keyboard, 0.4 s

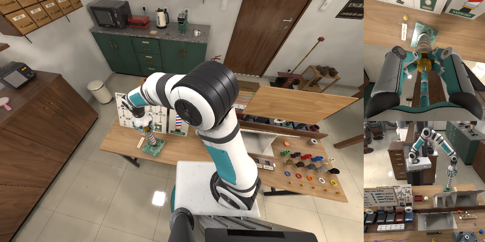R -217 652 371, 0 100 1, 57 0 -82, 35, tips 0 -24 144, 25 -9 146, 15 21 145, -15 21 146, -25 -9 145. Base. Camera 936, 0 84 54, 100 0 0

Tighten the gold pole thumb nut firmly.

> s1 e23 x21 thumb 0 2 -1 index -5 1 -2 middle -3 -4 -2 ring 3 -4 -3 little 5 2 -2
